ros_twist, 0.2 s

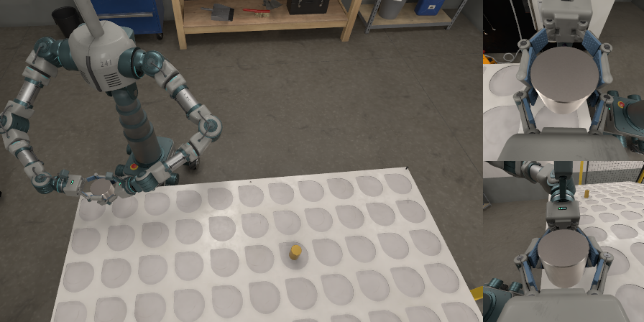R 508 122 134, -17 97 -16, 98 18 0, 77. L 511 109 97, 16 -89 -43, -98 -18 0, 77. Base. Camera 1000 745 1167, -57 -9 -82, -18 98 1

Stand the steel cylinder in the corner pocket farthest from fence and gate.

right_twist: {linear: {x: 0.000, y: 0.000, z: 0.000}, angular: {x: 0.00, y: 0.00, z: 0.00}}
right_gripper: {position: 0.060}
left_twist: {linear: {x: 0.000, y: 0.000, z: 0.000}, angular: {x: 0.00, y: 0.00, z: 0.00}}
left_gripper: {position: 0.060}
cmd_vel: {linear: {x: 0.004, y: -0.121}, angular: {z: -0.04}}
